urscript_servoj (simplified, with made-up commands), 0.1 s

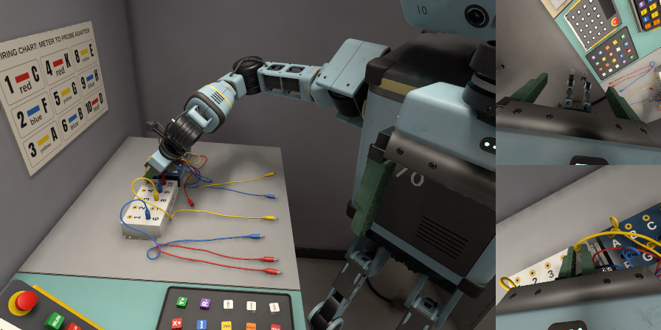R joints 58 83 -62 106 41 -70 90, 436 -595 75, 34 -49 -80, -82 -57 0, 11. L joints 125 21 -76 76 -75 114 -119, 486 116 417, 0 -1 -100, 0 -100 1, 110. Torso joints 487. Base. Camera 696 134 587, -56 -63 -53, -77 63 7
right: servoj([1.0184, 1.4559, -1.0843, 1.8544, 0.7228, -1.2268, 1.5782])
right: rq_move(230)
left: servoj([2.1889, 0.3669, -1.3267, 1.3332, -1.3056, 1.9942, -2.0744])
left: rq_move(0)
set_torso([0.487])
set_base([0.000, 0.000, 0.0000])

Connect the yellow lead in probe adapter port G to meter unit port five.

right: servoj([0.9819, 1.4777, -1.1065, 1.8466, 0.7112, -1.1065, 1.5216])
right: rq_move(254)
left: servoj([2.1901, 0.3613, -1.3277, 1.3259, -1.3071, 1.9948, -2.0766])
set_base([0.000, 0.000, -0.0001])
